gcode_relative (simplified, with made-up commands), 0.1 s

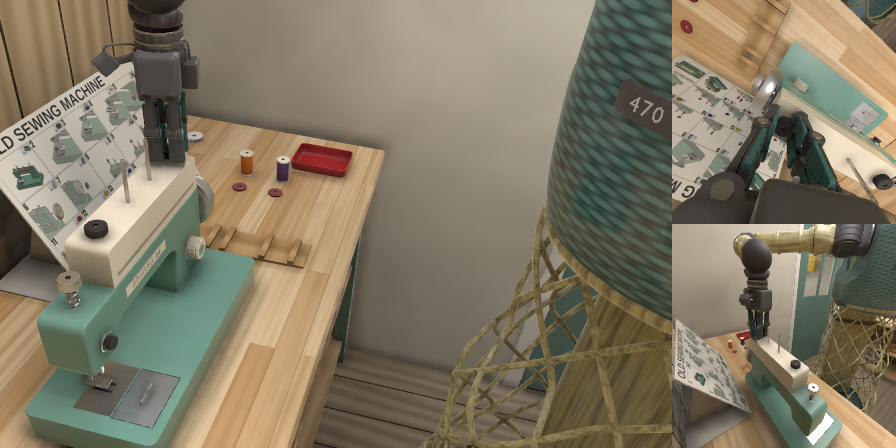R 474 -510 272, 0 0 -100, 39 92 0, 22. Base. Camera 634 266 694, -41 -70 -58, -89 45 9

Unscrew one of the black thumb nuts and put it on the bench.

G91 G1 X0.0 Y0.0 Z0.0 A0.1 B-0.2 C11.0 S11.9
